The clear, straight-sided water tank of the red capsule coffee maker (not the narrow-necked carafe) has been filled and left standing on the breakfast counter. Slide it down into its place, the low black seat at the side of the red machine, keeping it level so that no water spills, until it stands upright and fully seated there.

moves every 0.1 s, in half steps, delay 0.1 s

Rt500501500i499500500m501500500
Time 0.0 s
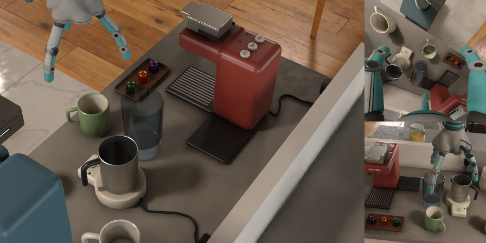C546 R445724522500600500556500583185t500394679i591553679m409553679e339663521

R508502497t500512500i490494500m510494500
R519506493499502497500
R534512489500506496500t500511499i491495499m509495499
R549518485501508494500t500507499i491495499m509495499
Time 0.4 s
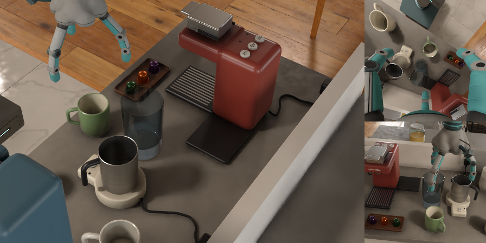C546 R448725521501600500557500582169t500406679i582547679m418547679e340663522

R564524480499508493500t500506500i490495500m510495500
R576528477498510490500t500506500i490494500m510494500
R579532474499510488500t500506500i495497500m505497500
R580534472499510488500t500507500i497498500m503498500
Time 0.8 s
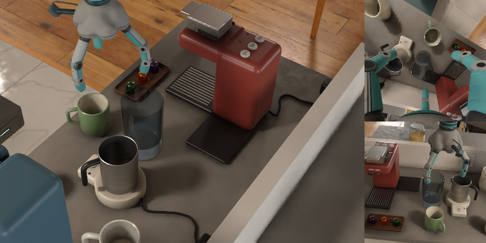C546 R463731517506600499562497578147t500414679i571541679m429541679e350664523

R574536476499510488500t500500501i494497501m506497501
R564538480499510488500t500511502i479488500m521488500
R544536485498508490500t500502500i500500499m499500500
R524534491499504493500t500511500i492495500m508495500
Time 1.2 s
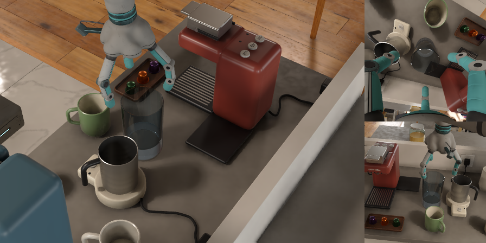C546 R479739512513599498568493573124t500421680i559534679m441534680e362666523

R510522498500502496500t500497499i512506500m489506500
Rm493504499
R500500500t500495499
Ri503502499
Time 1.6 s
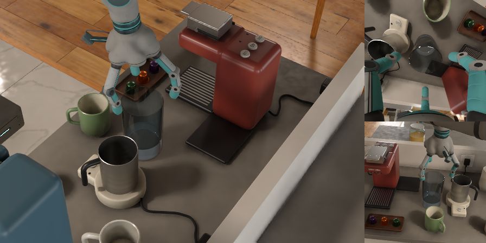C546 R481743511515599497569492572136t500421679i567538680m433539679e364667523

hold
R499506502
R498518504
R498532504
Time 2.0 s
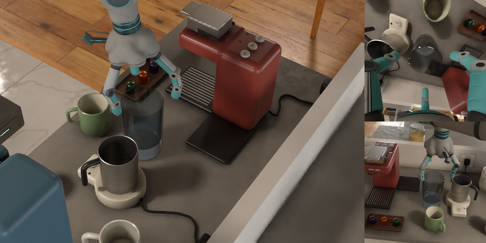C546 R481744511515599497569491572140t500420679i569539679m431540679e363667523

R499546502
R499552502
R499552502
R500544500
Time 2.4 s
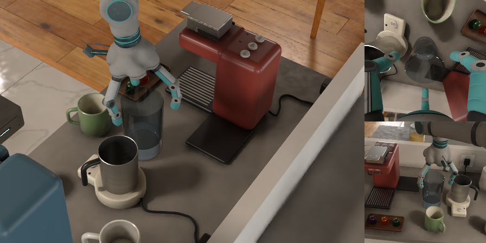C546 R481755512515599497569492572140t500420679i569539679m431540679e364667523

R498534499
R498520499
R500508500
hold
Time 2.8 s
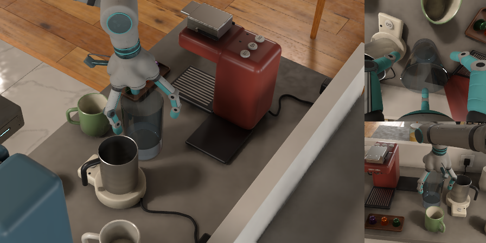C546 R480761512515599497569491572140t500420679i569539679m431540679e365668523

hold
Rt500510500i493496500m507496500
Rt500515500i489494500m511494500
Rt500513500i489494500m511494500
Rt500506500i489494500m511494500
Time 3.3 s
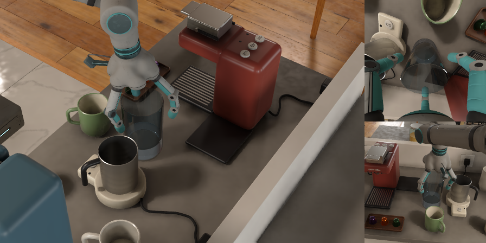C546 R480761512515599497569491572121t500431679i562535679m438536679e365668523

Ri489494500m511494500
Rt500502500i489494500m510494500
Rt500511500i490494500m510494500
Rt500512500i501500500m499500500
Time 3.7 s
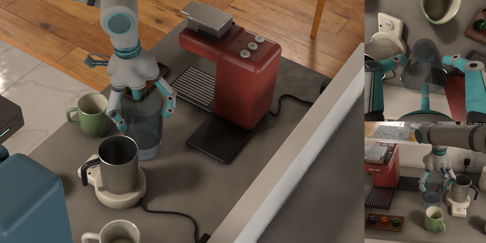C546 R480761512515599497569491572102t500435679i551529679m449530679e365668523

Rt500512500i501501500m499501500
Rt500501499i494497499m506497499
Rt500504498i485492497m514491497
Rt500508498i479488495m521487495
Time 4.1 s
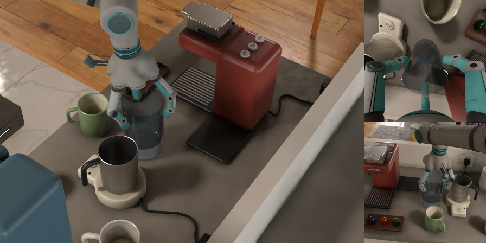C546 R480761512515599497569491572099t500442679i552530679m448531679e365668523

R500496500t500510498i480490495m521489495
R500486500t500511498i481492496m521491496
R501474498m520492496
R501458498m519493496
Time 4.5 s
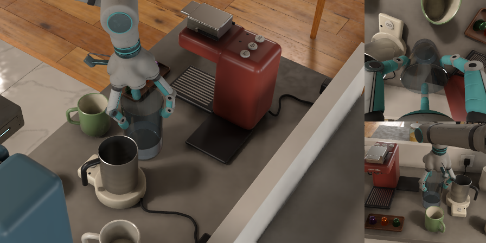C546 R480760512515599497569492572097t500441678i550528679m449528679e365668523

R500452500i481493496
R500454500
R500466500
R500480500
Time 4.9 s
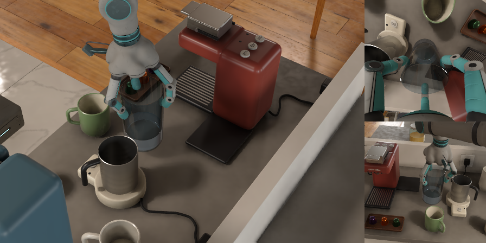C546 R480751512515599497569491572097t500442678i550528679m449528679e364667523

hold
Ri480494496m520493496
hold
R504498502
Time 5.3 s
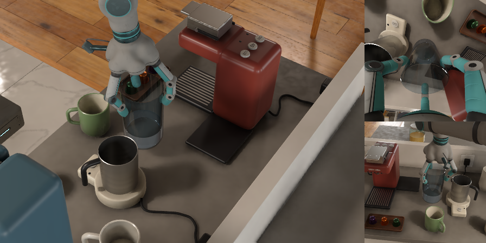C546 R480750512515599497569492572097t500442678i550528679m449529679e364667523

R514498502500498500500
R529498504500496500500
R547496508500494500500
R561498510500492500500i480495496
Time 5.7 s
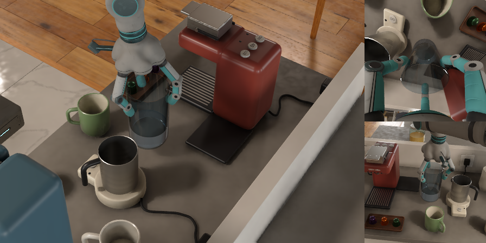C546 R485750513515599497567492574097t500442678i550528679m449529679e367668523

R578498513501490498500
R587498515501490498500
R592498515501488498500
R590498514501488498500
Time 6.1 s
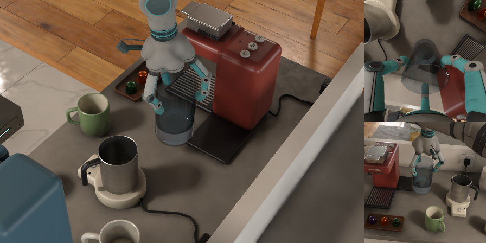C546 R503750516515599499561492579097t500442678i550529679m449529679e383675525

R582500513499490497500
R574498511499492497500
R566502510
R557514510501498498500t500509499i480495496m520493496
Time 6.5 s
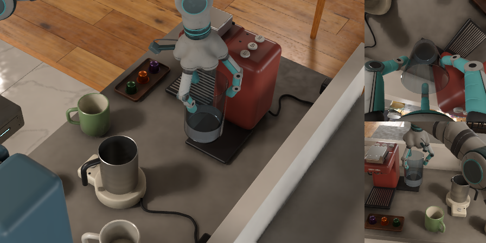C546 R520750518515599499555492583097t500442678i550529679m449529679e401688527

R542522508
R523522504
R508518501
R502516501
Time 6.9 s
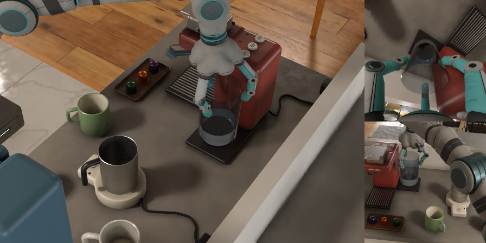C546 R528756520515599500555492583097t500443679i550529679m449529679e411700528

R500512500
hold
hold
R500504500t500504499i489497498m512496498
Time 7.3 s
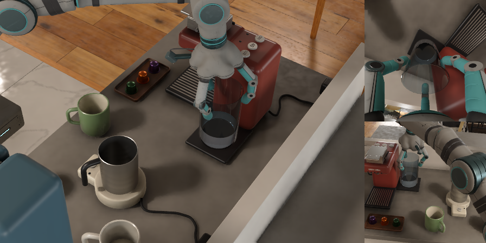C546 R528758520516599500555492583097t500443679i550530679m449530679e411699528

Rt500501500i499500500m501500500
Rt500498500i502501500m498501500
Rt500496500i503502500m497502500
Rt500490500i508504500m493504500
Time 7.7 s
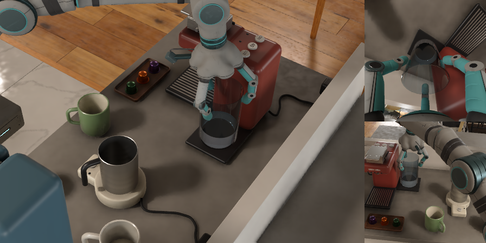C546 R528758520516599500555491583100t500442679i551531679m447531679e411699528

Rt500478500i519510500m482510500
Rt500482500i516509500m485508500
Ri511506500
Rm498501499
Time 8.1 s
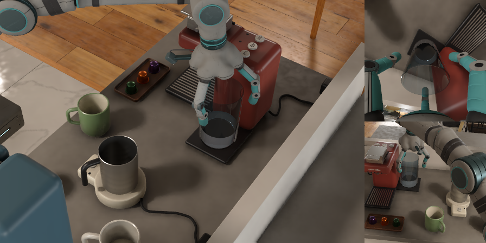C546 R528758520516599500555491583137t500422679i568539679m432539679e411699528

Ri501500500
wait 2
R500492500
R500478500
R498458499
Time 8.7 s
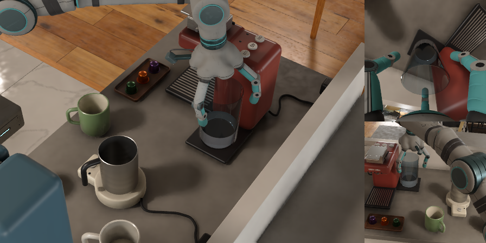C546 R528758520516599500555491583140t500420679i569540679m431539679e411699528

R492438499
R480434500
R460450502
R445464501
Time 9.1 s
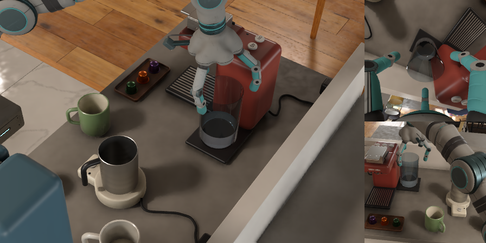C546 R526746520516599500555491583140t500420679i569540679m431539679e410698528

R434468501
R426470500
R421470500
R419470501
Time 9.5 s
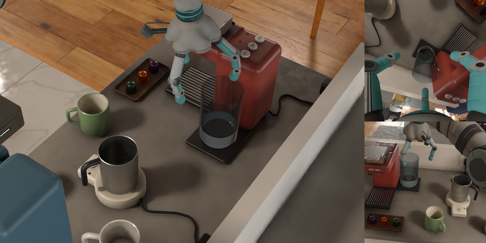C546 R512739520516599500555491583140t500420679i569540679m431539679e394682527

R422472502
R438478501
R459486499
R478494499
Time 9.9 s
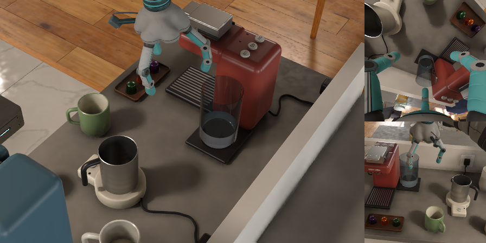C546 R496733520517599500555491583140t500420679i569540679m431539679e377672526

hold
R500500500
hold
hold
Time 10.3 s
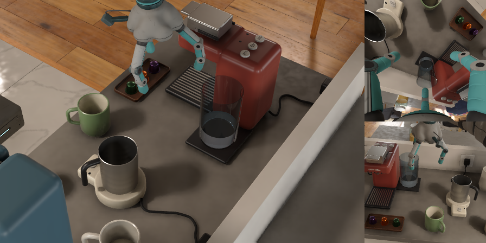C546 R493732520516599500555491583140t500420679i569540679m431539679e375671525

hold
hold
hold
hold
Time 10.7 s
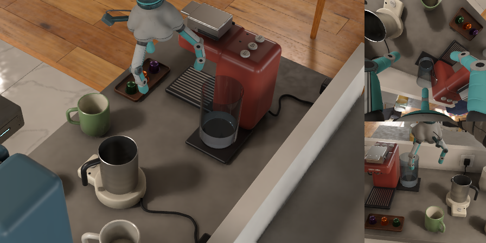C546 R493732520516599500555491583140t500420679i569540679m431539679e375671525

hold
hold
hold
hold
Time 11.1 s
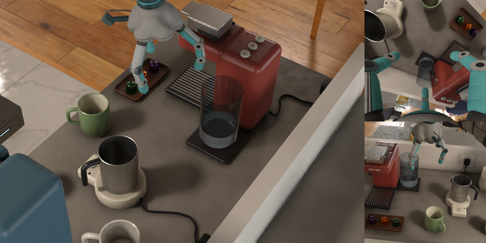C546 R493732520516599500555491583140t500420679i569540679m431539679e375671525

done
